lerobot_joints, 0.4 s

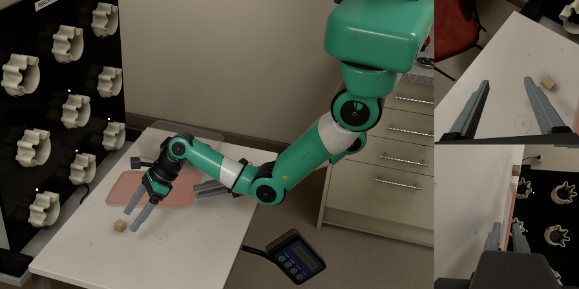R joints -31 8 57 1 10 -91, 436 63 49, 83 50 -25, 22 13 97, 18. L joints 6 26 84 159 83 39, 488 338 124, 40 40 -83, 74 -68 3, 57. Torso joints 259. Base. Camera -157 1214 1040, 36 -77 -54, -89 -44 4
{"right_j1.pos": -31.2, "right_j2.pos": 7.9, "right_j3.pos": 57.4, "right_j4.pos": 1.1, "right_j5.pos": 10.0, "right_j6.pos": -90.9, "right_grip.pos": 23, "left_j1.pos": 6.2, "left_j2.pos": 25.9, "left_j3.pos": 84.1, "left_j4.pos": 159.3, "left_j5.pos": 82.7, "left_j6.pos": 39.5, "left_grip.pos": 71, "t1.pos": 259.0, "forward.pos": 0.0, "left.pos": 0.0, "turn_left.pos": 0.0}

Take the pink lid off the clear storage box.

{"right_j1.pos": -31.0, "right_j2.pos": 10.0, "right_j3.pos": 69.9, "right_j4.pos": 0.5, "right_j5.pos": -25.2, "right_j6.pos": -90.5, "right_grip.pos": 23, "left_j1.pos": 17.2, "left_j2.pos": 30.8, "left_j3.pos": 78.7, "left_j4.pos": 158.9, "left_j5.pos": 84.8, "left_j6.pos": 39.9, "left_grip.pos": 100, "t1.pos": 258.9, "forward.pos": -0.2, "left.pos": 0.1, "turn_left.pos": 0.0}
